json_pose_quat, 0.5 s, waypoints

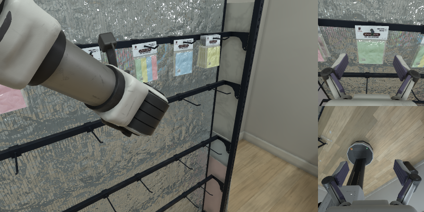R 564 -247 1312, 0 0 -100, 0 -100 0, 96. L 592 602 1241, 71 70 0, 70 -71 0, 96. Camera 168 375 1383, 88 15 -44, 16 -99 -2
{"right": {"position": [0.564, -0.247, 1.312], "rotation": [0.001, 1.000, 0.000, -0.001], "gripper": 0.096}, "left": {"position": [0.592, 0.602, 1.241], "rotation": [0.269, -0.656, -0.267, -0.652], "gripper": 0.096}}

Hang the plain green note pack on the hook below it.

{"left": {"position": [0.644, 0.655, 1.241], "rotation": [0.270, -0.654, -0.269, -0.653]}}
